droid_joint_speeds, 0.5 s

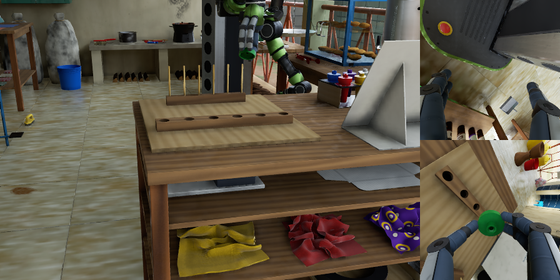R joints 27 49 64 3 -112 30, 710 -576 1013, 39 -50 -78, 41 -66 63, 38, tips 0 -27 145, 12 26 146, -12 28 146. L joints 21 -19 60 0 -105 0, 37 205 525, -38 -14 -91, -86 -31 41, 126, tips 0 75 145, 12 -74 147, -12 -74 146. Torso joints 608. Base. Camera 1647 -1392 1179, -76 55 -33, 59 81 1

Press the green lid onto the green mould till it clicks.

[-0.41, 0.05, -0.09, 0.22, 0.17, 1.30, 0.82, 0.000, 0.000, 0.000, 0.000, 0.000, 0.000, 0.000, 0.000, 0.000, 0.00, 0.00, 0.00, 0.00, 0.00, 0.00, 0.00, 0.000, 0.000, 0.000, 0.000, 0.000, 0.000, 0.000, 0.000, 0.000, 0.000, 0.000, 0.000, 0.000]
